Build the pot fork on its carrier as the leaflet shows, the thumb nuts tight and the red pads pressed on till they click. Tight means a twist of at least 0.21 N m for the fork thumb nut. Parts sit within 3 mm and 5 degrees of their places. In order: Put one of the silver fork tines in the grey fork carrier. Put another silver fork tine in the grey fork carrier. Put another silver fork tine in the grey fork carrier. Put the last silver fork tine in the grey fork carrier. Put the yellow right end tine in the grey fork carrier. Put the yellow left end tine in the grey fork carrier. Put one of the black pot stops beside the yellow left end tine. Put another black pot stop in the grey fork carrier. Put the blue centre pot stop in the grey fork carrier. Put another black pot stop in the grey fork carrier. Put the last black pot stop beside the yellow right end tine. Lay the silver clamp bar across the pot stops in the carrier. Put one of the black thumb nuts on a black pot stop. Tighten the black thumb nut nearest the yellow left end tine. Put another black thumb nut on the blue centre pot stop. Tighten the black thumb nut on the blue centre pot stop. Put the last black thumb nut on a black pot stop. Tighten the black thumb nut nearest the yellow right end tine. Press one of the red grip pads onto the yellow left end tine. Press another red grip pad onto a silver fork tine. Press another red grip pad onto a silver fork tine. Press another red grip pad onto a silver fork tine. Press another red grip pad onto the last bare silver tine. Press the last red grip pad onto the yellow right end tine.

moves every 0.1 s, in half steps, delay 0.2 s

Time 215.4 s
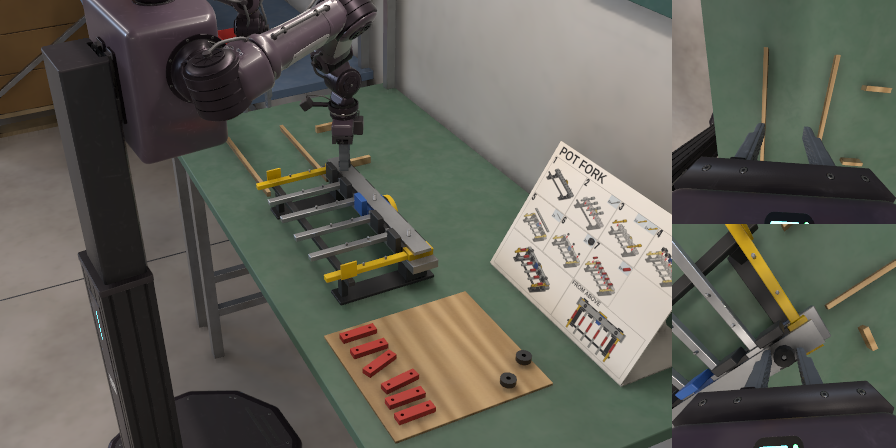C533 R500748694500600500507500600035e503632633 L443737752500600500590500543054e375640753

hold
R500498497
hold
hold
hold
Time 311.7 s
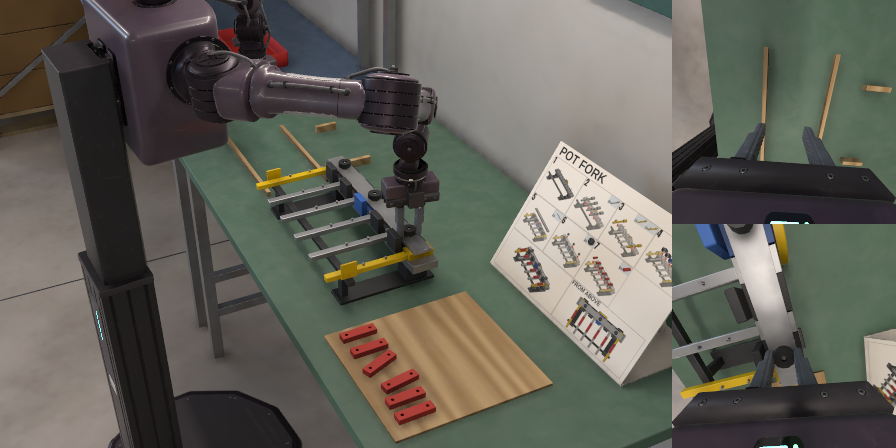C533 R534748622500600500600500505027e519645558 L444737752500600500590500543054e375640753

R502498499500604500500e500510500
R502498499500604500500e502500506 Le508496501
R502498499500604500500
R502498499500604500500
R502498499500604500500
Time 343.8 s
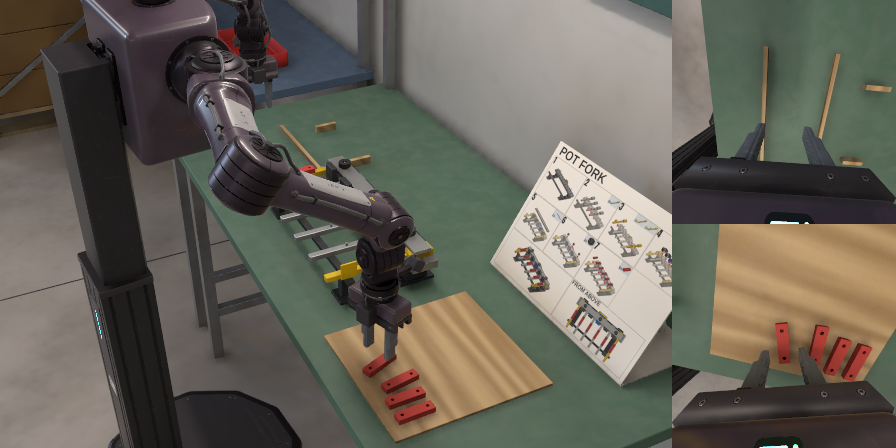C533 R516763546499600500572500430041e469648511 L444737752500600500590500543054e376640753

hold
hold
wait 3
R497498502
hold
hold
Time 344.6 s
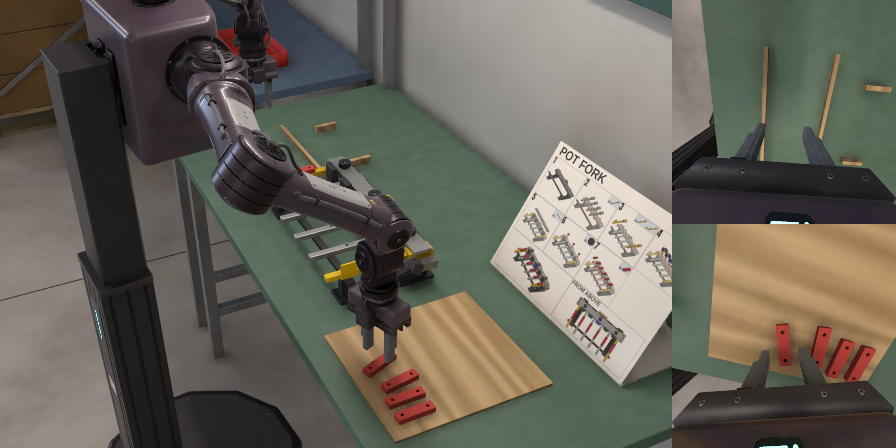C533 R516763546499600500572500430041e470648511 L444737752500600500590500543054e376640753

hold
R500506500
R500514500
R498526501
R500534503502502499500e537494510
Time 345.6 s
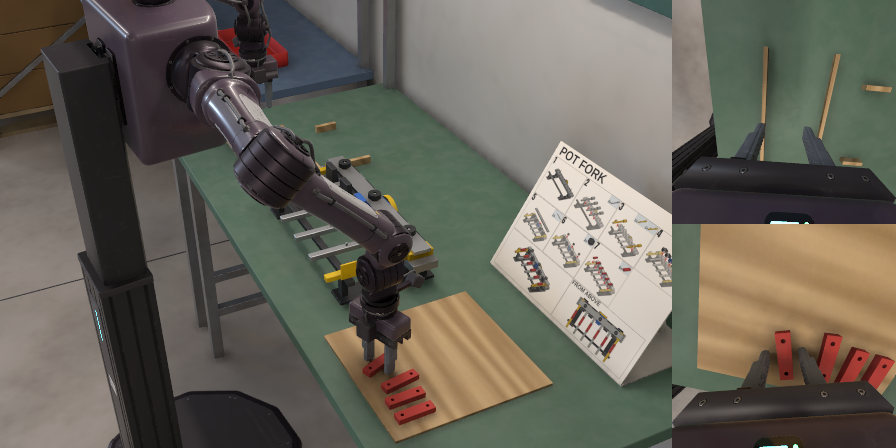C533 R516771547500600500571500429041e477647513 L444737752500600500590500543054e376640753

R497498500500500500460
hold
hold
hold
hold
hold
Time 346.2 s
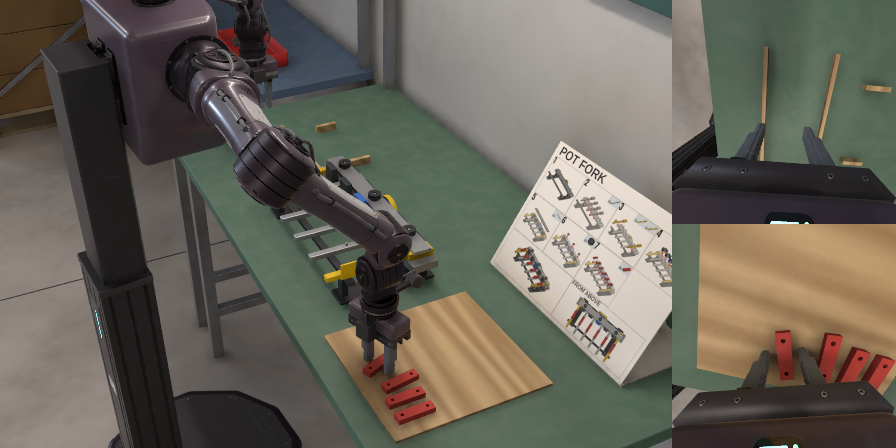C533 R516771547500600500571500429022e477647513 L444737752500600500590500543054e376640753

hold
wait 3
R497494507
R496484515
R490460537499504498500
R483436562500506500500
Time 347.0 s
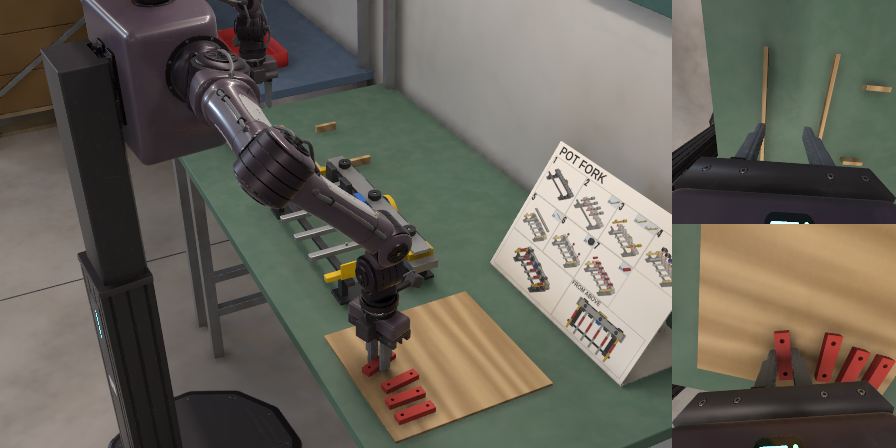C533 R516770548500600500571500429019e477647513 L444737752500600500590500543054e376640753

R478416582500508500500
R474408598500510500500
R473418603498510501500
R475438605498508501500
R475464605498510501500
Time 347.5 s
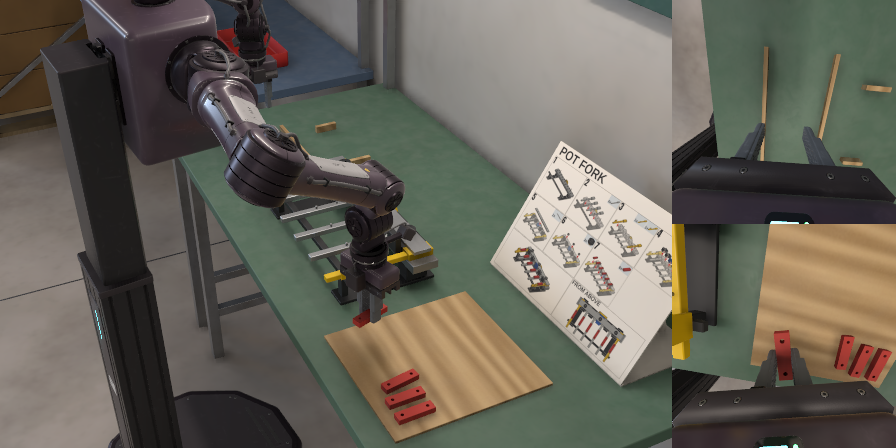C533 R511750568501600500566500424019e477646513 L443737752500600500590500543054e376640753

R473484606500510500500
R473494606500510500500
R472498604500510500500e605508594
R473500603501510502500e594504610
R475498605501510502500e582508616
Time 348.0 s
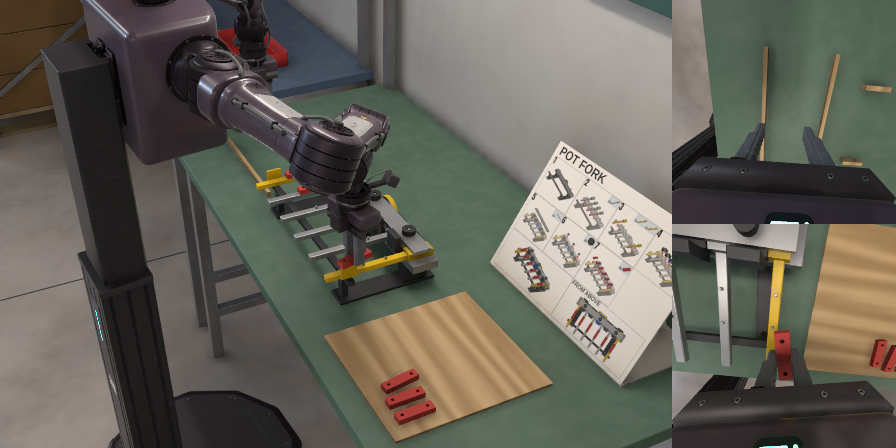C533 R504744598500600499558499419019e504650532 L444737752500600500590500543054e376640753

R472498604500510500500e572504623
R473500603502510499500e558488631
R475500605502510499500e544476639
R473498603500510500500e529486632
R474498600500510500500e515496620
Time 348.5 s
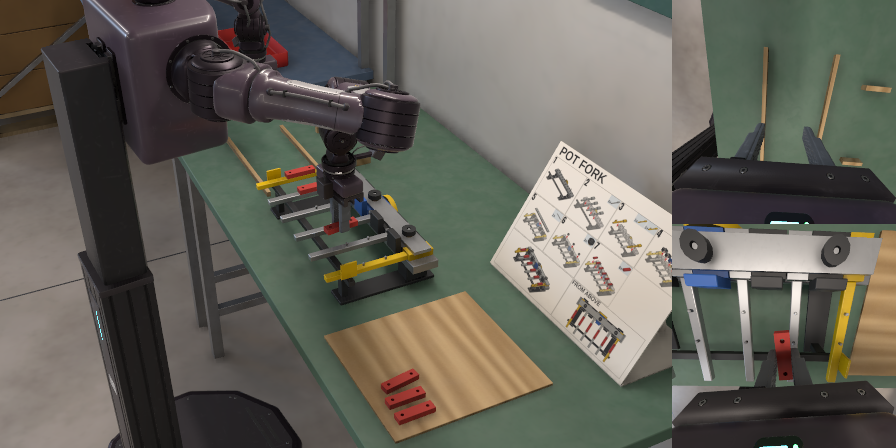C533 R497744627500600499550499414019e522648568 L444737752500600500590500543054e375640753

R474500598503508500500e503488616
R479500584503508500500e494488598
R484502563502506499500
R489518535
R495528514
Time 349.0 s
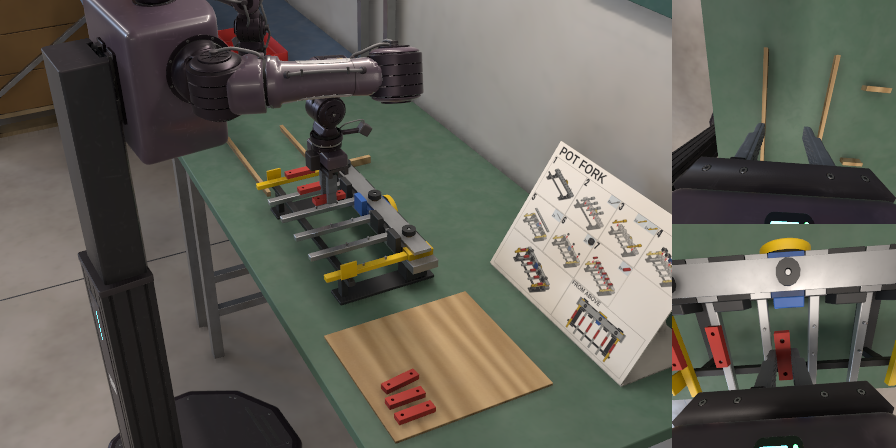C533 R491744654500600499543499410019e522646596 L443737753500600500590500543054e375640753

R500526503501502502500
R499516498
R499508498
hold
hold
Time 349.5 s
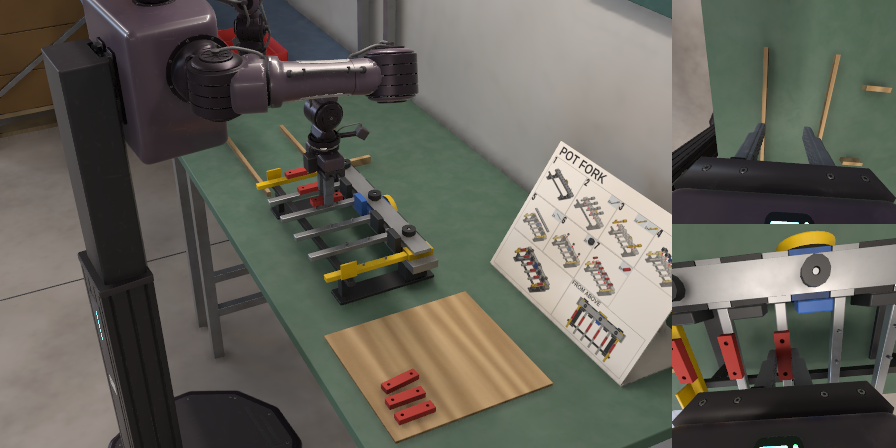C533 R490750657500600499542500409019e522650599 L444737752500600500590500543054e375640753

hold
R499498496
hold
R501498494
R500498493
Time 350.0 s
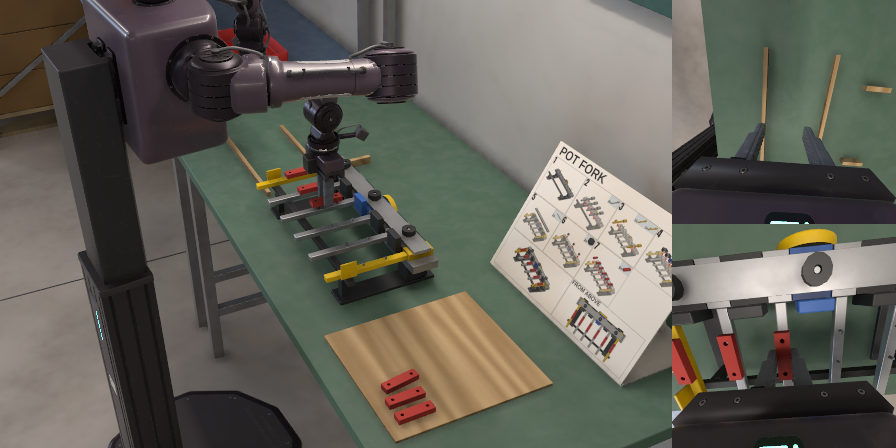C533 R490750657500600499542500409019e522650599 L443737752500600500590500543054e375640753

hold
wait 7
R500500500502500499500
R500502500
R499506498
R499514498
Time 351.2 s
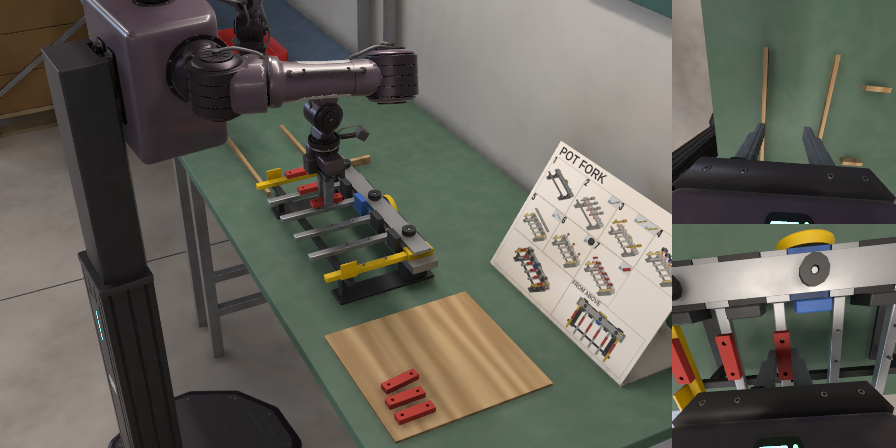C533 R490750657500600500542500409019e522650598 L443737752500600500590500543054e375640753

R499520498
R499518498
R499520498
R499522498
hold
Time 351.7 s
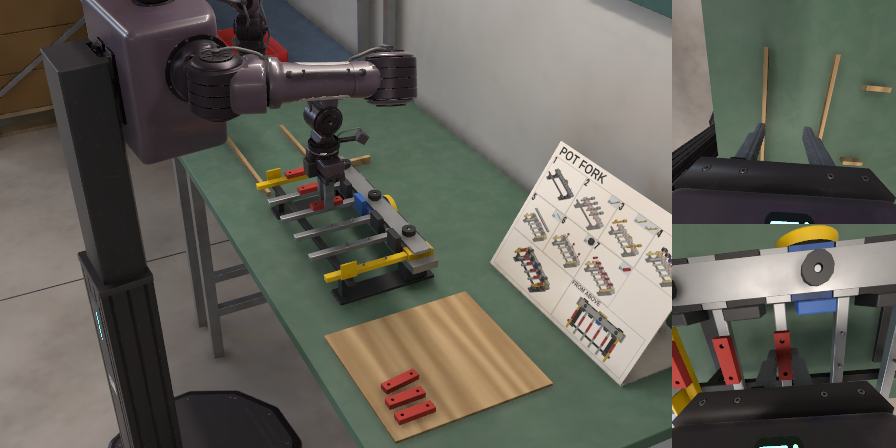C533 R490752657500600500542500409019e522651599 L443737752500600500590500543054e376640753

hold
hold
R499514498
R499508498
R499500498
R499494498
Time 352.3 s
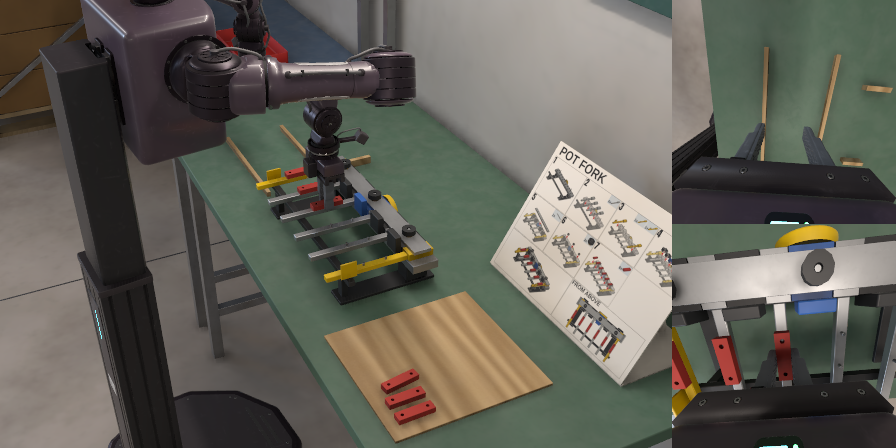C533 R490752657501600500542500409019e522651599 L443737752500600500590500543054e376640753

hold
hold
R499502498
R499510498500500500519
hold
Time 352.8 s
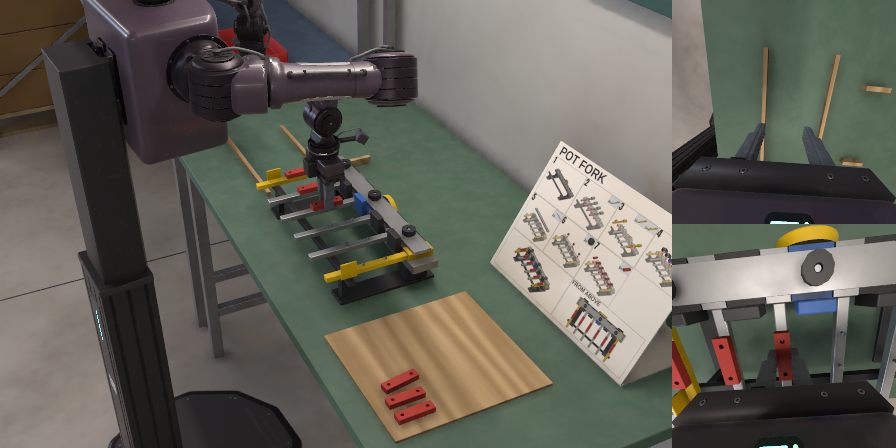C533 R490752657501600500542500409019e522651599 L443737752500600500590500543054e375640753

hold
hold
hold
hold
hold
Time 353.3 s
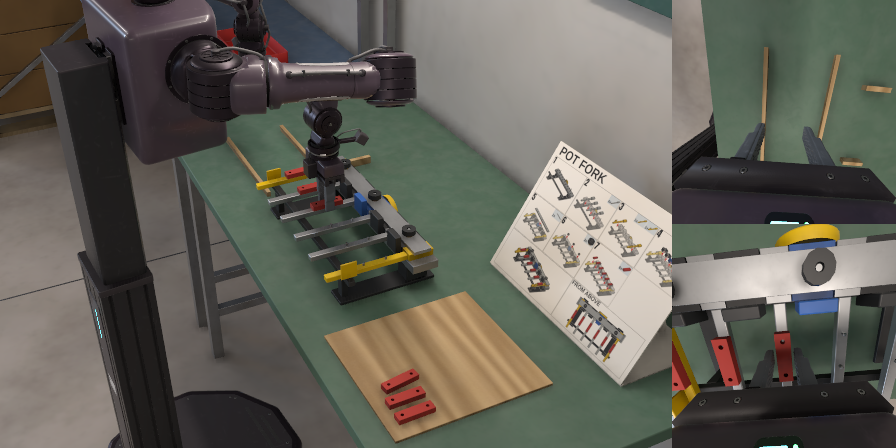C533 R490754658500600500542500409038e522652599 L444737753500600500590500543054e375640753

hold
hold
hold
hold
hold
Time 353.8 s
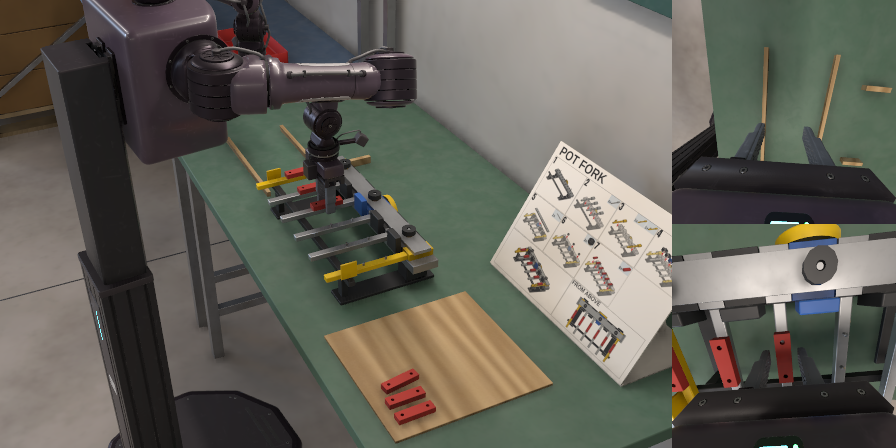C533 R490754657501600500542500409038e522652599 L443737752500600500590500543054e375640753

hold
R499500498
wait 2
R498500497
hold
R498498497
R499490498
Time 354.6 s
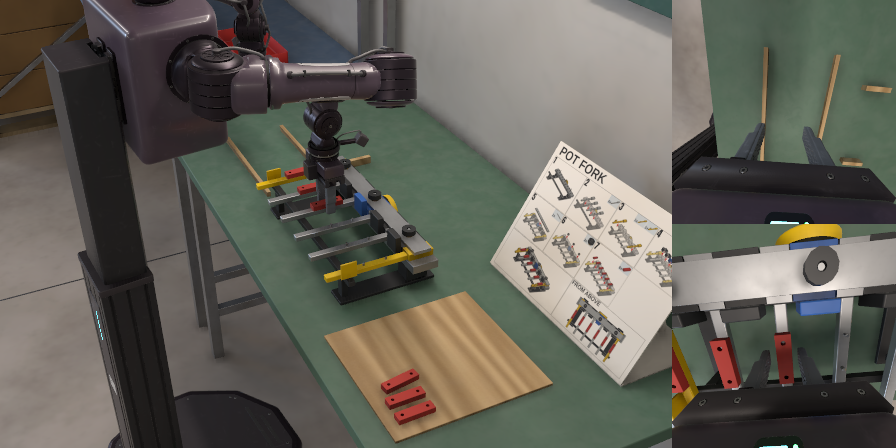C533 R490754657500600500542500409038e522652599 L443737752500600500590500543054e375640753

R499480496501500502491
R502464486
R507452475e508466470 Le506496501
R514460451500498500500e510470449
R519478424500496500500e505480422 Le504504502
